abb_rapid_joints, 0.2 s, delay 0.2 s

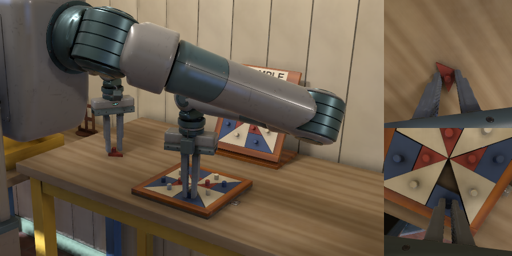R joints 64 45 -92 135 62 -88 66, 393 -185 854, 0 0 -100, 41 -91 0, 11. L joints 70 46 -93 117 -111 81 -42, 501 217 847, 0 0 -100, -91 42 0, 26. Torso joints 766. Base. Camera -541 -922 1423, 75 59 -31, 63 -78 3
T_ROB_R: MoveAbsJ [64.2,45.3,-92.2,134.8,62.4,-88.5,66.3], vmax, fine, tool0;
T_ROB_R: g_MoveTo 11.4;
T_ROB_L: MoveAbsJ [69.9,46.1,-92.7,117.1,-110.5,81.1,-41.8], vmax, fine, tool0;
T_ROB_L: g_MoveTo 26.5;
Set_torso [765.8];
Set_base [0.0,0.0,0.0];

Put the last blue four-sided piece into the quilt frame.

T_ROB_R: MoveAbsJ [64.7,45.3,-93.0,134.9,62.4,-88.1,66.7], vmax, fine, tool0;
T_ROB_R: g_MoveTo 26.5;
T_ROB_L: MoveAbsJ [70.0,46.1,-92.7,116.9,-110.4,81.1,-42.5], vmax, fine, tool0;
T_ROB_L: g_MoveTo 0.5;
Set_base [0.0,0.2,0.0];
